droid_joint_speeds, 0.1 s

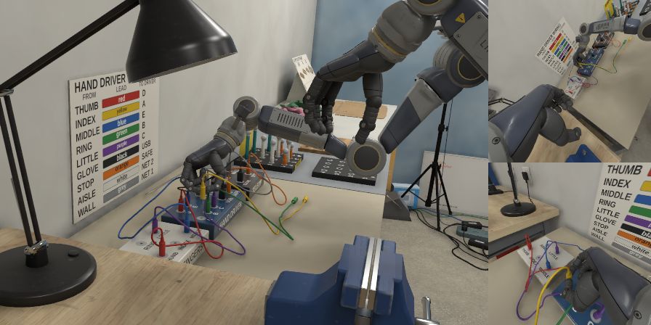R joints 6 44 16 58 30 -74 -11, 659 -199 97, -2 56 -83, 100 1 -1, 1, tips 18 35 106, 18 57 108, 7 45 63, -10 43 56, -22 42 51. L joints 48 79 -50 99 86 -92 -9, 481 168 338, 5 1 -100, -59 81 -2, 47, tips 15 -16 124, 21 -78 125, 4 -78 126, -12 -78 122, -27 -80 110. Torso joints 598. Base. Camera 745 901 500, -15 -95 -28, -99 14 6

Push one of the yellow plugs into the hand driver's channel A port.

[0.02, -0.04, 0.02, -0.17, 0.05, 0.16, -0.15, 1.00, 0.000, 0.000, 0.000, 0.000, 0.000, 0.000, 0.000, 0.000, 0.000, 0.000, 0.000, 0.000, 0.000, 0.000, 0.000, -0.01, 0.00, 0.00, -0.01, 0.00, 0.00, 0.00, 0.51, 0.000, 0.000, 0.000, 0.000, 0.000, 0.000, 0.000, 0.000, 0.000, 0.000, 0.000, 0.000, 0.000, 0.000, 0.000, 0.000, 0.000, 0.000, 0.00]
